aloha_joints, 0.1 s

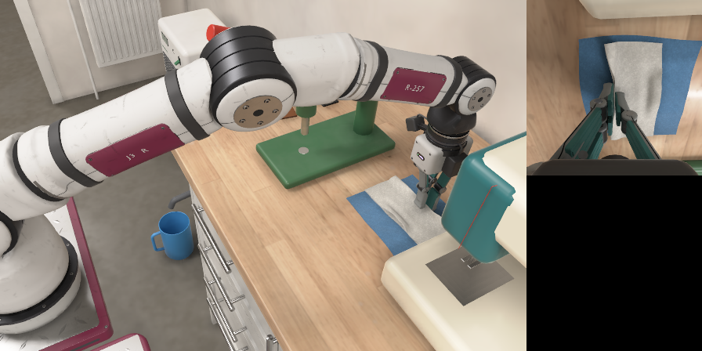R joints 20 62 19 51 -18 69 88, 945 -146 29, 0 1 -100, -100 4 0, 2. Torso joints 424. Camera 411 -546 668, 32 64 -69, 89 -45 -1
[0.347, 1.077, 0.333, 0.896, -0.307, 1.208, 1.541, 0.01, 0.424]

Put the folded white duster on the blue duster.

[0.347, 1.078, 0.332, 0.894, -0.307, 1.210, 1.541, 0.24, 0.424]
